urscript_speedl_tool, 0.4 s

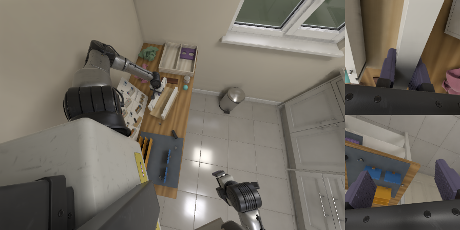R 229 617 -111, 0 100 0, 34 0 -94, 94. L -119 813 511, 0 100 0, -92 0 39, 22. Base. Head 70 69. Camera 1807, 0 93 36, 100 0 0

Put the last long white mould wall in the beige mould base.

speedl(in_tool([0.000, 0.000, 0.000, 0.00, 0.00, 0.00]), a=5) # right
rq_move(0) # right
speedl(in_tool([-0.001, 0.001, 0.066, 0.00, 0.00, 0.00]), a=5) # left
rq_move(254) # left
set_base([0.000, 0.000, 0.000])
set_head([0.00, 0.00])
